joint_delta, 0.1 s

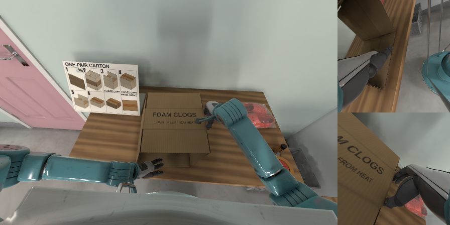R joints 18 18 -32 111 2 -85 37, 453 -146 989, 0 0 -100, 100 -2 0, 61, tips 15 9 125, 21 85 125, 4 85 125. L joints 36 42 -99 115 10 -56 54, 221 121 839, -18 16 -97, -72 64 25, 28, tips 56 -104 75, 26 -141 101, 4 -153 102. Torso joints 469. Base. Head 4 54. Camera 99 5 1516, 59 4 -81, 7 -100 0

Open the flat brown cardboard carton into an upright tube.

R501500500502500498500499t501501499i499499500m500499500 L506471494442506532500501t500500500i500497496m500499499 T499 B500500500 E499500
